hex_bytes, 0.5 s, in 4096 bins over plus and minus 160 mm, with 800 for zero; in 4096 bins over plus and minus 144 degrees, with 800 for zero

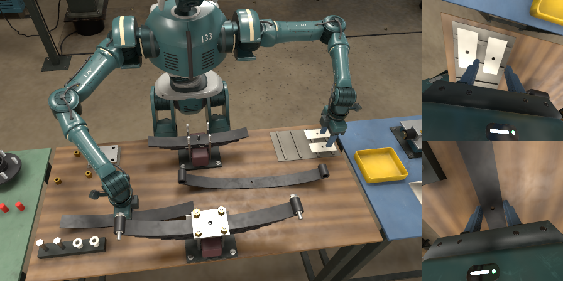R -264 991 485, 0 100 0, -12 0 99, 45. L 449 935 791, 0 100 0, 12 0 -99, 56. Base. Camera 1004, 1 77 64, 100 -1 0

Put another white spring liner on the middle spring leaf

800800800800800800AED801817A378008008007DE800800800
